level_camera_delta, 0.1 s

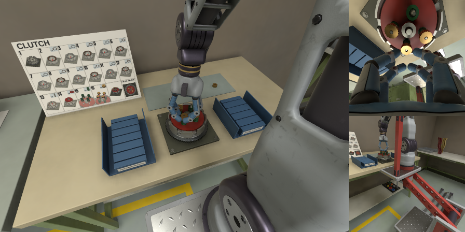R 31 387 334, -6 97 -22, 96 0 -27, 25, tips 18 -21 146, 18 21 147, -18 9 143, -18 -9 143. Base. Head -19 49. Camera 1374, 0 76 65, 100 0 0

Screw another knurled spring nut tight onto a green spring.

R508501500500437500501t500500500i500500500m500510503r500491503 B500500500
